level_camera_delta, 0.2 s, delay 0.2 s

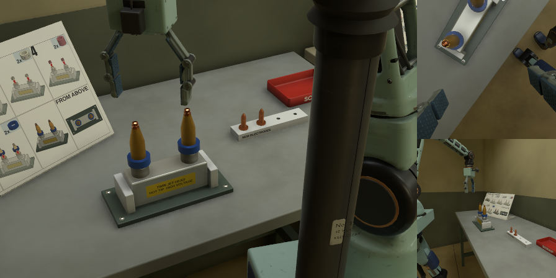R -108 469 848, 1 100 0, 96 -1 -27, 114. Base. Camera 775, -1 55 83, 100 2 0

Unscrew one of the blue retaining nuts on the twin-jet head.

R480521536501599500447 B500500500
